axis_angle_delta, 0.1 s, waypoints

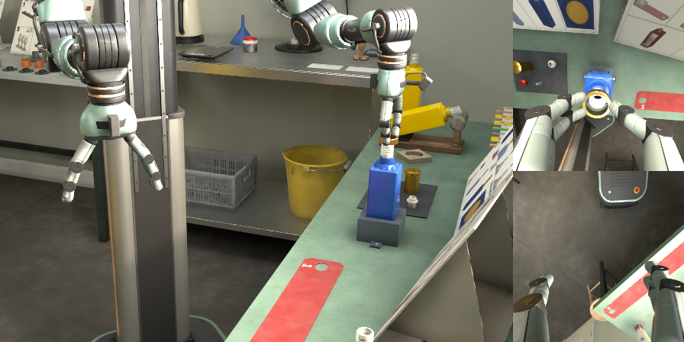R 544 -238 253, 0 0 -100, 0 100 0, 126, tips 0 -75 146, 12 74 147, -12 74 147. L 456 378 239, -1 3 -100, 72 -70 -2, 31, tips 0 23 144, 12 -25 146, -12 -24 146. Base. Camera 1629 -481 690, -85 40 -35, 42 91 1

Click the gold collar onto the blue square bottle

right position: 0.0 0.1 0.0; rotation: 0.52 -0.85 0.06 0.1
left position: 0.0 0.0 -1.1; rotation: -0.87 0.49 -0.02 1.0; gripper: 1.8; thumb: 0.0 -3.0 -1.4; index: 0.0 2.7 -1.0; middle: 0.0 2.5 -0.9
base: 0.1 0.0 -0.1
